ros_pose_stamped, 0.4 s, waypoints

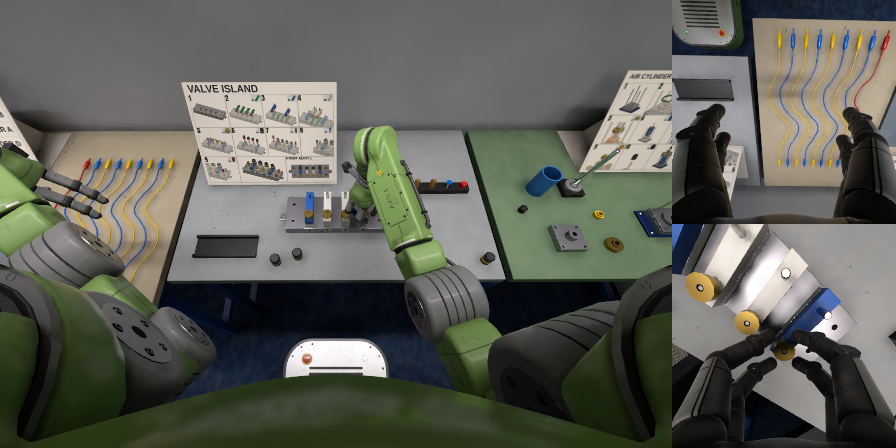R 486 -77 85, 0 0 -100, 68 -73 0, 17, tips 19 -16 146, 18 16 147, -18 17 146, -18 -17 147. L 402 576 252, 0 0 -100, 0 100 0, 126, tips 18 74 147, 18 -74 147, -18 -74 147, -18 74 147. Base. Head 0 62. Camera 97 2 750, 47 0 -88, 0 -100 0
right_pose: {position: {x: 0.4863, y: -0.0770, z: 0.0845}, orientation: {x: -0.930, y: -0.367, z: -0.002, w: 0.000}}
right_gripper: {position: 0.0170}
right_thumb: {thumb_x: 0.0187, thumb_y: -0.0165, thumb_z: 0.1463}
right_index: {index_x: 0.0184, index_y: 0.0165, index_z: 0.1468}
right_middle: {middle_x: -0.0184, middle_y: 0.0169, middle_z: 0.1465}
right_ring: {ring_x: -0.0184, ring_y: -0.0168, ring_z: 0.1467}
left_pose: {position: {x: 0.4018, y: 0.5758, z: 0.2518}, orientation: {x: 0.000, y: -1.000, z: 0.000, w: 0.000}}
left_gripper: {position: 0.1261}
left_thumb: {thumb_x: 0.0184, thumb_y: 0.0740, thumb_z: 0.1466}
left_index: {index_x: 0.0184, index_y: -0.0741, index_z: 0.1465}
left_middle: {middle_x: -0.0184, middle_y: -0.0741, middle_z: 0.1465}
left_ring: {ring_x: -0.0184, ring_y: 0.0741, ring_z: 0.1465}
base: {forward: 0.0000, left: 0.0000, turn_left: 0.000}
head: {pan: 0.001, tilt: 1.082}

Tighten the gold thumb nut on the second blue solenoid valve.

right_pose: {position: {x: 0.4863, y: -0.0769, z: 0.0851}, orientation: {x: -0.931, y: -0.365, z: -0.002, w: 0.000}}
right_gripper: {position: 0.0042}
right_thumb: {thumb_x: 0.0187, thumb_y: -0.0105, thumb_z: 0.1463}
right_index: {index_x: 0.0184, index_y: 0.0085, index_z: 0.1469}
right_middle: {middle_x: -0.0184, middle_y: 0.0099, middle_z: 0.1465}
right_ring: {ring_x: -0.0184, ring_y: -0.0097, ring_z: 0.1468}
left_pose: {position: {x: 0.4018, y: 0.5759, z: 0.2519}, orientation: {x: 0.004, y: -1.000, z: 0.000, w: 0.002}}
base: {forward: -0.0004, left: -0.0002, turn_left: 0.000}
head: {pan: 0.000, tilt: 1.081}
